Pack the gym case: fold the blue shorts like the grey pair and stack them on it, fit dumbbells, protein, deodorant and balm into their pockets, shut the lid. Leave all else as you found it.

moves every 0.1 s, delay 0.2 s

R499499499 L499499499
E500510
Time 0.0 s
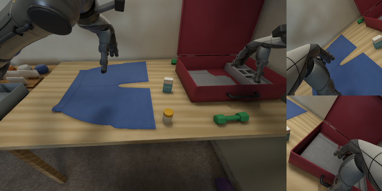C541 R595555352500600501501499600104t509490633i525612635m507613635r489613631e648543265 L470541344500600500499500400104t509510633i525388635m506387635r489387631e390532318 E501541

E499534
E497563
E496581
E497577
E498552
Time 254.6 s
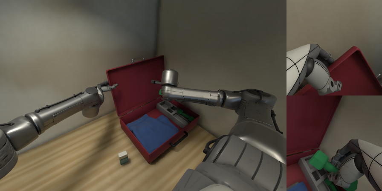C536 R542613410508599513542484589013t516537634i525566635m507566635r489566631e605573335 L451593411570502571571491430030t515473634i525426635m507426635r489426631e408563279 E459536

R530529497497514501500t498540479
R529529494496513502500t498540479 Li500501500
R528530492496512503500t497540479e505513489
R527530489496510504500t497540479
R525529489496509504500t497540479
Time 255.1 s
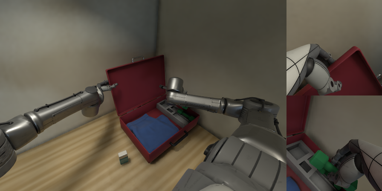C536 R558629409507600504564492576013t516537634i525566635m507566635r489566631e608580330 L451592411570502571571491430030t515473634i525426636m507426635r489426631e407563279 E459536

R518528492496508504500t497540479
R510525496498506502500t497540479
R503522498499503501500t497540479
R500519499500501500500t497540479e494510501
R499515498t497540479m499487494
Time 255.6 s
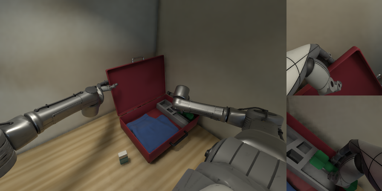C536 R569646406500600497576502565013t516537633i525566635m507566635r489566631e609587324 L451592411570502571571491430030t515473634i525426636m507426635r489426631e407563279 E459536

R499509499t497540479
R500505499t497540479
R500502498t497540479
Rt497540479 Li499502499
Rt497540479
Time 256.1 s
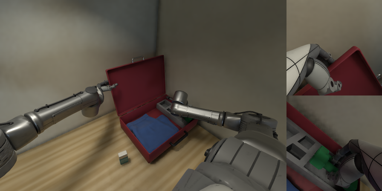C536 R569655406500600496576502565013t516537633i525566635m506566635r489566631e608591324 L451592411570502571571491430030t515473634i525426636m507426635r489426631e407563279 E459536

Rt497540479r501493498
Rt497540479
R500497499t497540479
R501498499t497540479
R501500499499500501500t497540480
R501501499498500501500t497540480
R501502499t497540480 Li501502500
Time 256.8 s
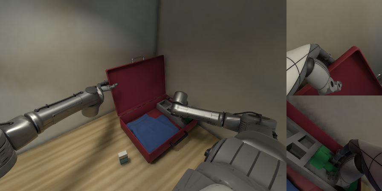C536 R569656406500600496576502565013t516537633i525566635m506566635r490566631e608592323 L451592411570502571571491430030t515473634i524426635m507426635r489426631e407563279 E459536

R501503499499499501500t497540479
R500503499t497540480
R500503498t497540480
R500503498t496540480
R500501498t496540480
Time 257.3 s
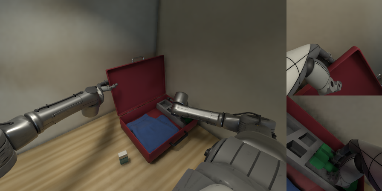C536 R569659406498600494576506565013t516537634i525566635m506566635r490566631e607593323 L451592411570502571571491430030t515473634i525426636m507426635r489426631e407563279 E459536

R500500499t496540480 Li499502499
Rt496540480
Rt496540480
Rt496540480
Rt496540480 Li500502500
